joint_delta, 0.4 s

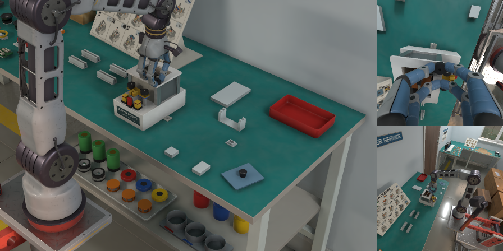R joints 4 0 112 4 69 166, 716 -10 153, -2 7 -100, -99 -15 1, 16, tips 19 -16 146, 18 16 146, -18 5 142, -18 -5 141. Torso joints 156. Base. Camera -389 -1053 1100, 62 51 -59, 64 -76 2

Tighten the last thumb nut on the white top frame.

R499499500503501510495t500500500i500500500m500500500r500500500
